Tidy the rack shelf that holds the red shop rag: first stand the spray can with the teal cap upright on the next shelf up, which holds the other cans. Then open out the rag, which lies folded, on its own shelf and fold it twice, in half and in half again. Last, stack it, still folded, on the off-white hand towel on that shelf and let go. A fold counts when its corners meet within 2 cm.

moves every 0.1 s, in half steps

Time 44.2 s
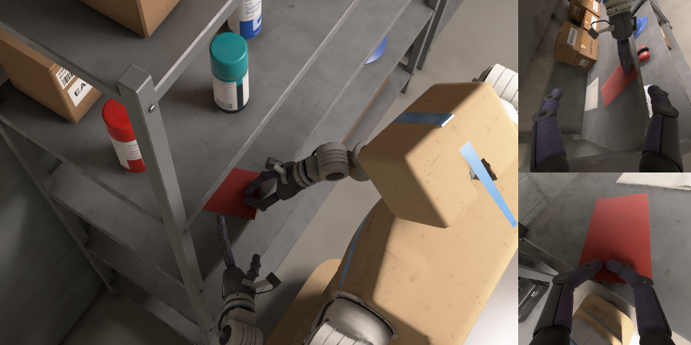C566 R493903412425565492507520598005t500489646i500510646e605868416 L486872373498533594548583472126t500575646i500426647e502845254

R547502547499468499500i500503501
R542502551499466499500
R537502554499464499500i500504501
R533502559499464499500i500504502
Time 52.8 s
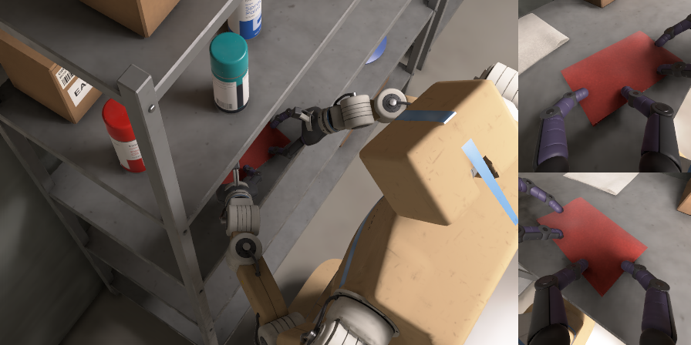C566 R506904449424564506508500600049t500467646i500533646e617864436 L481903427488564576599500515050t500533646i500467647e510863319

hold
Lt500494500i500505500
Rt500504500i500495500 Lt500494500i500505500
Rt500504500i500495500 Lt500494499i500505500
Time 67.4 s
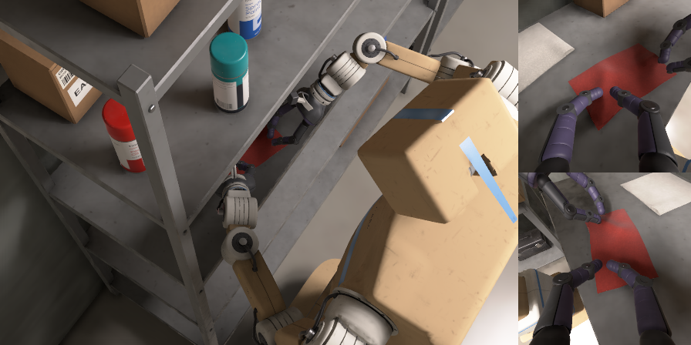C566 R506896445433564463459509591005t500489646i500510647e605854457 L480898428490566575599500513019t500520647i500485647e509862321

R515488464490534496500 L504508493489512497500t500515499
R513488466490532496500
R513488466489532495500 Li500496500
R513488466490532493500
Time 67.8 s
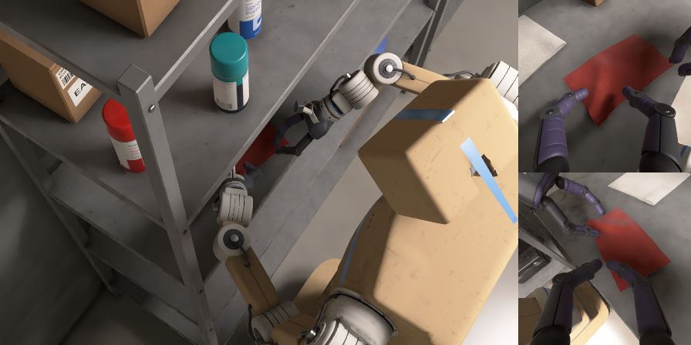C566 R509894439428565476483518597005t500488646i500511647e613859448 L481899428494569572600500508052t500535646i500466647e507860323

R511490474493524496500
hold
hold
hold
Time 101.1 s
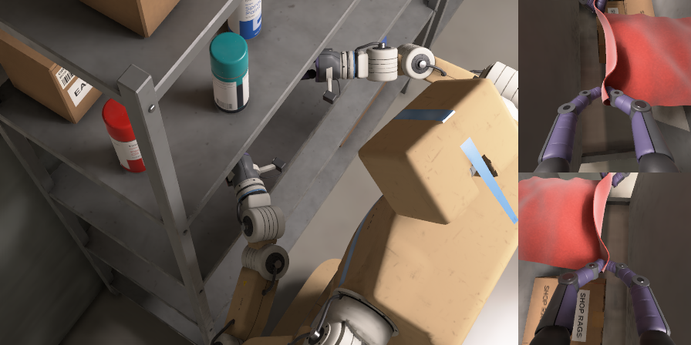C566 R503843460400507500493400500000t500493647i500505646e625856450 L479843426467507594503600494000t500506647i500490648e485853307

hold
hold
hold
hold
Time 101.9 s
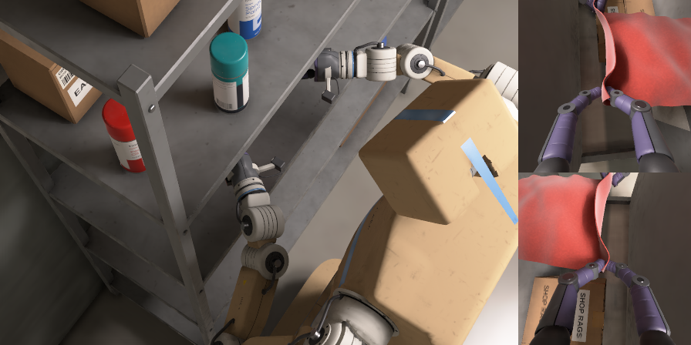C566 R502843460400507500493400500000t500493647i500505646e623857450 L479843426466507594503600493000t500506647i500490648e485853309

R436514541501508499500 L437514543500488500500
R436514541500508497500 L437516540499488499500
R444516535500506497500 L449518534499490499500
R458522527500506497500 L458522527497490500500
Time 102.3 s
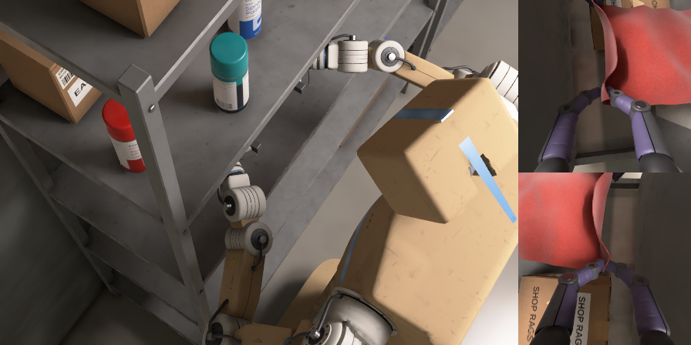C566 R487847471401508506492400500000t500493647i500505646e609858452 L464848437458508590503600493000t500506647i500490648e485851317

R481538512500504494500 L481536512494494497500
R501552496500502492500 L503552494493498496500e506504503
R524558481500500492500 L524558481493504496500
R537556472500496492500 L533556471494506497500
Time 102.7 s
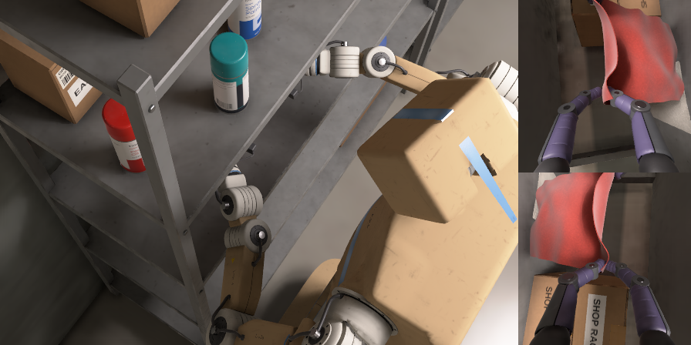C566 R486858471401513507487401501000t500493647i500505646e609859449 L463858437456513589505599488000t500506647i500490648e487852318

R547556465501494493500 L544556465494510497500
R553558462501492493500 L550556462494512497500
R554556463500492494500 L553554462494512497500
R556554462500492494500 L553554459494514497500
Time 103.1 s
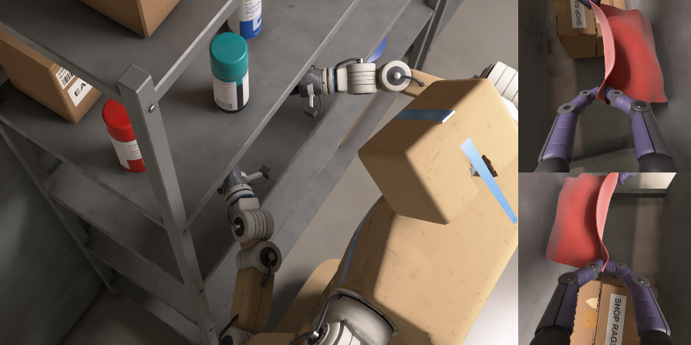C566 R497871464402518502482402500000t500493647i500505646e620860445 L473871430464518591506598483000t500506647i500490648e490856309

R554554460500492494500 L553556459493514499500
R554556460500492494500 L553556459496512499500e509506467
R553556462500492494500 L553554462496512499500e509506470
R553552462500492494500 L550550462496512499500
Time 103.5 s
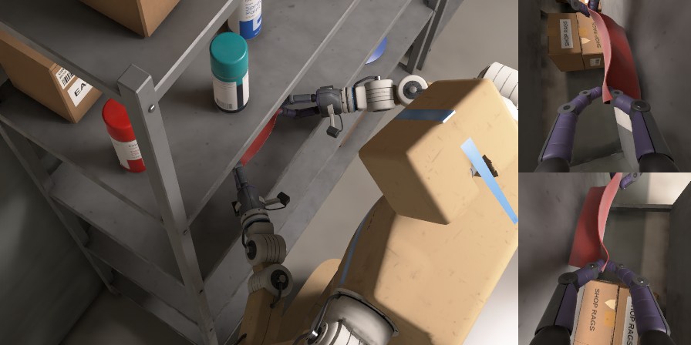C566 R509884456403522497478402499000t500493647i500505646e630858441 L485884422473522594505597478000t500506647i500490648e493858301

R551544463500492497500 L551544463499512499500
R549534466500494500500 L547536465500510500500
R546532466500494503500 L546534466503508500500
R543532469500496506500 L543532469506506500500
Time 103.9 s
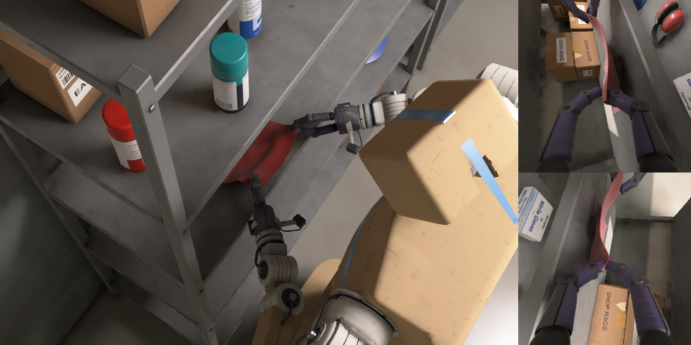C566 R520893448403522492478403498000t500493647i500505646e638857437 L496893414480523595504597478000t500506647i500490648e497860295

R533532476499498510500 L530532477510504501500
R526536481499500513500 L522536482513502504500
R521536484499500516500 L519538485516500504500
R519534485499500516500 L517538485516500504500
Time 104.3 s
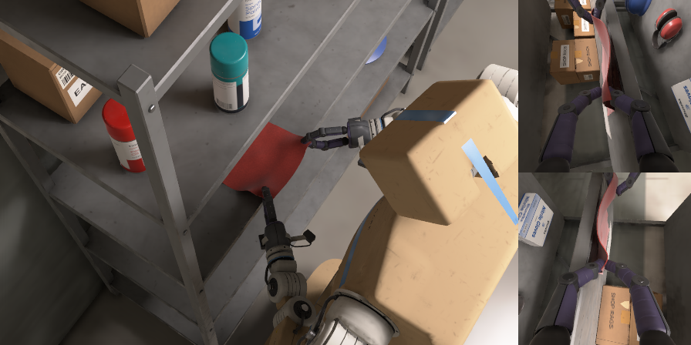C566 R526900445402515491485401498000t500493647i500505646e639857433 L501900411482515597502599485000t500506647i500490648e504863295

R514530488499500513500 L512532490514500502500
R510526493500500511500 L507526493513500501500
R504516496499500507500 L503518494
R500504497
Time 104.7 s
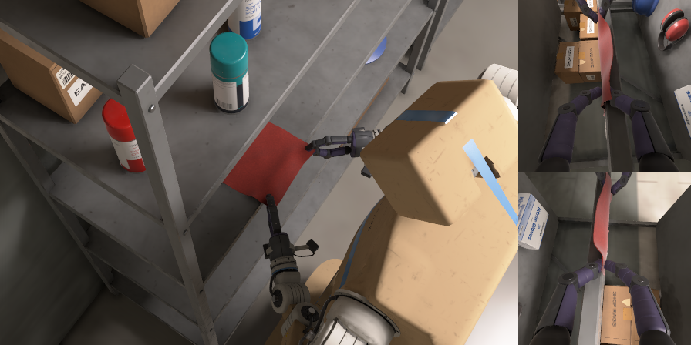C566 R528907443401505491495400499000t500493647i500505646e635860432 L503907409482505598500600495000t500505647i500490648e510865299

Lt500476486i500535479
Lt500481490i500529485
Lt500482491i500526487
Lt500484492i500524489
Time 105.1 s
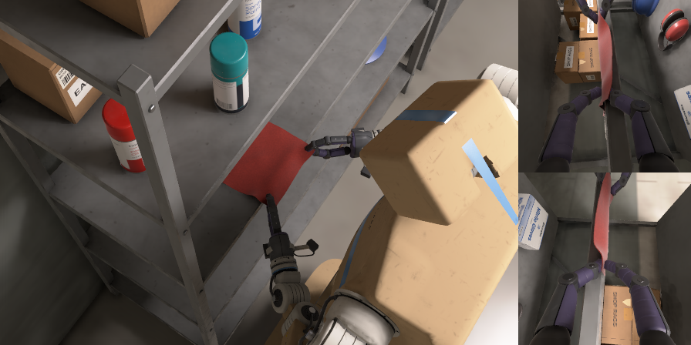C566 R528907443401505491495400499000t500493647i500505646e635860432 L503907409482505598501600495000t500505647i500489648e510865299

hold
Lt500483491i500526487
Lt500484492i500524488
Lt500483491i500526487
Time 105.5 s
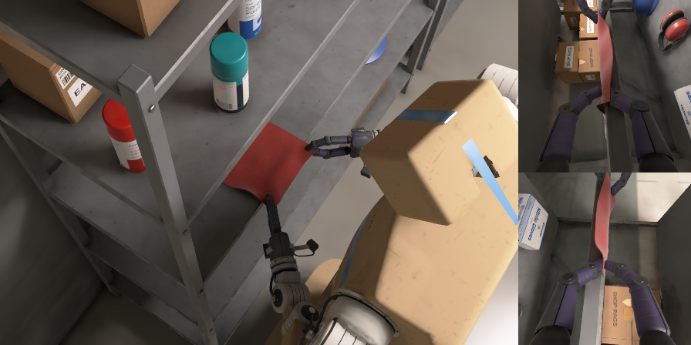C566 R528907443401505491495400499000t500493647i500505646e635860432 L503907409482505598501600495000t500505647i500489648e510865298

Lt500485492i500524488
Rt500529482i500463475 Lt500484492i500525488
Rt500518488i500475484 Lt500493495i500515492
Rt500496497i500501497 Lt500510499i500497497
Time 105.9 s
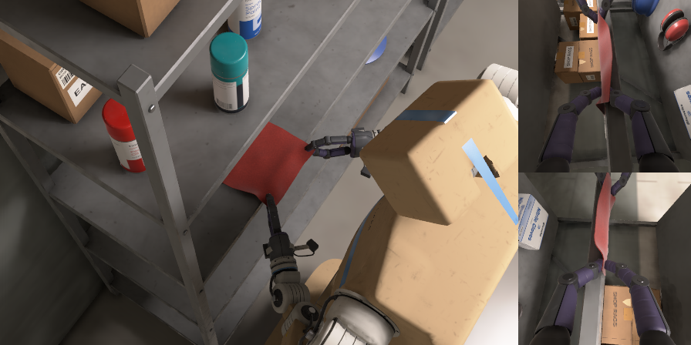C566 R528907443401505491495400499000t500493647i500505646e635860432 L503907409482505598501600495000t500505647i500489648e510865298

Rt500480499i500520500 Lt500518499i500484498
Rt500478499i500525501 Lt500523500i500481499
Rt500481500i500523502 Lt500521500i500484501
Rt500493500i500510501 Lt500511500i500493501
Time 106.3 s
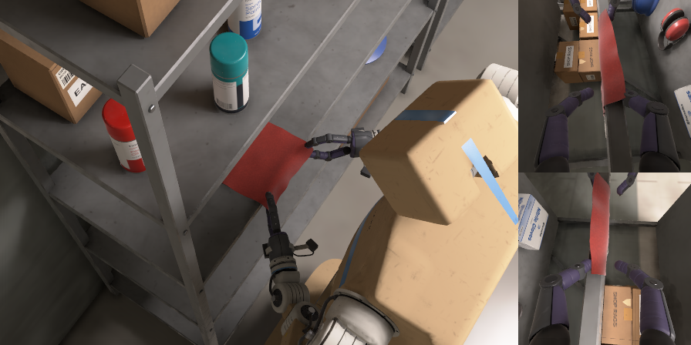C566 R528907443401505491495400499038t500472646i500526646e635860432 L503907409481505598501600495038t500528646i500474646e510865299

Rt500500501i500502500 Lt500501500
Lt500497500
Rt500501500
hold
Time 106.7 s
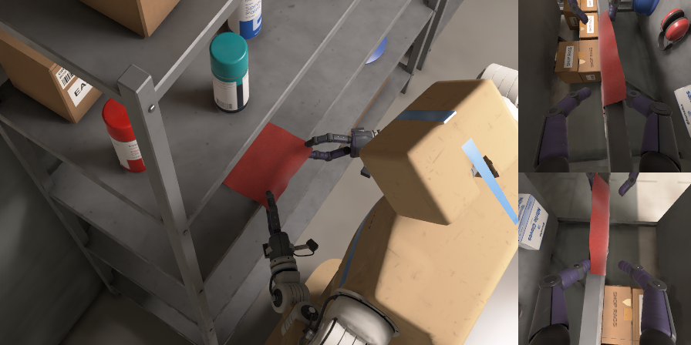C566 R528907443401505491495400499040t500471646i500528646e635860432 L503907409481505598501600495041t500529646i500472647e510865299

Lt500499500
hold
R497504500500498503500 L504502496504500501500
R496508502500498506500 L507508493507500501500
R497504500500498506500 L506506494
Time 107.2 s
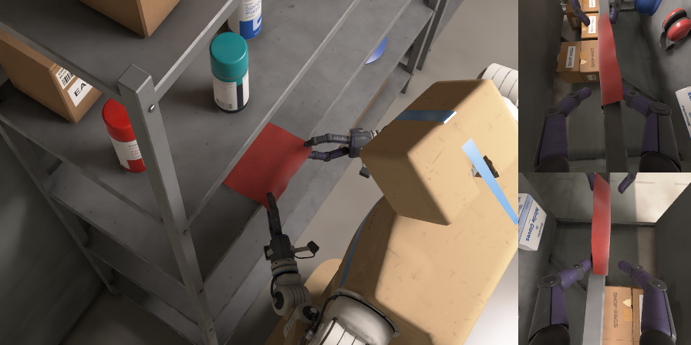C566 R528908443401503490497400500040t500471646i500528646e633860433 L504908408481503598500600497040t500529646i500472647e512866300

R499500499
hold
hold
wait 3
R501496496500502500500t500505500i500495500 Lt500496500i500506499
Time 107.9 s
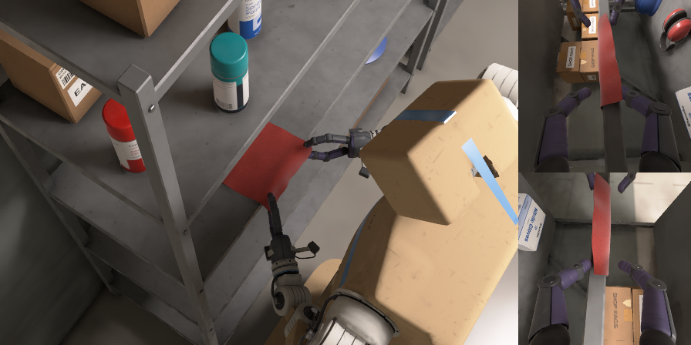C566 R527908443401502489498400500040t500471646i500528646e632861433 L504908408481502598500600498040t500529646i500472647e513866300

hold
R501496499t500505500 Lt500496500i500505500
Rt500505500i500496500 Lt500496500i500504500
R499496499t500505500i500496500 L501496499t500496500i500504500
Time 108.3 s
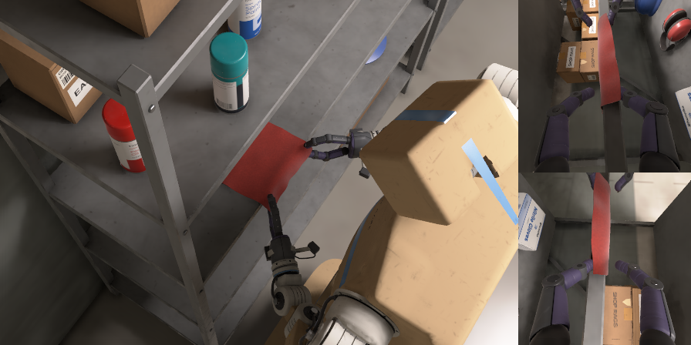C566 R528908443400502490498400500029t500477646i500523646e632861433 L504908408481502598500600498030t500524646i500477646e513866300

Rt500505500i500496500 Lt500496500i500505500
R500494497t500505500i500496500 L503496497t500496500i500504500
Rt500505500i500496500 Lt500496500i500504500
Rt500505500i500496500 L501496496t500496500i500505500
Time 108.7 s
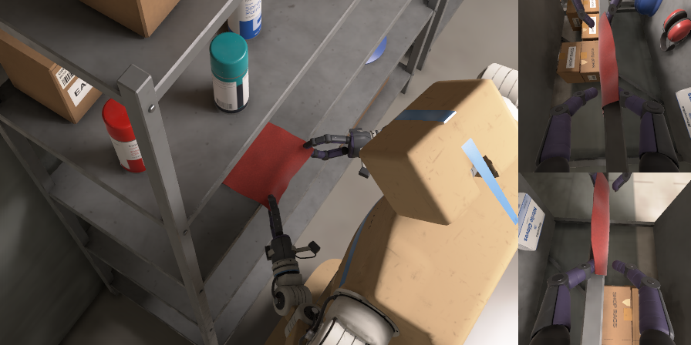C566 R527908443400502490498400500018t500484646i500519646e632860433 L504908408481502598500600498020t500518646i500482646e513866300

R501496499t500505500i500496500 L501494496t500496500
Rt500505500i500496500 Lt500496500i500504500
R500496497t500505500i500496500 L503496497t500496500i500505500
Rt500505500i500496500 L501496499503500500500t500496500
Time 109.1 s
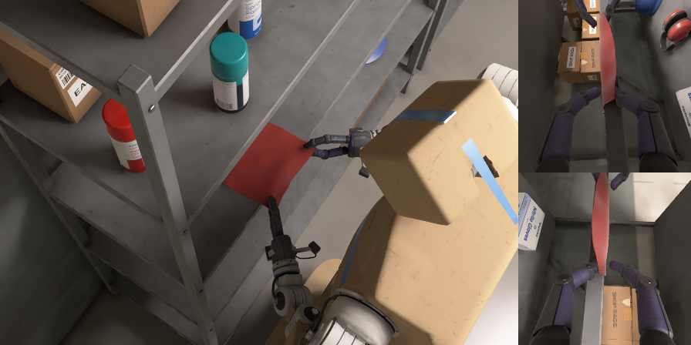C566 R527907443400502490498400500007t500490646i500514646e632860433 L504907408481502598500600498010t500513646i500487646e513866299

Rt500505500i500496500 L501496499t500496500i500505500
Rt500505500i500496500 Lt500496500i500505500
Rt500505500i500495500 Lt500496500i500505500
Rt500505500i500495500 Lt500496500i500505500
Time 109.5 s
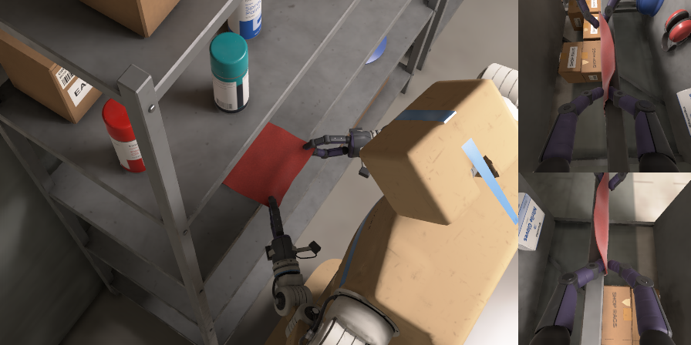C566 R527907443400502490498400500001t500494647i500512647e632860433 L505907408481501598500600499001t500509646i500492647e513866299

Rt500505499i500494499 Lt500495500i500506500
Rt500504498i500495498 Lt500494499i500507499
Rt500515492i500479490 Lt500496499i500505498
Rt500524486i500467480 Lt500485493i500521489
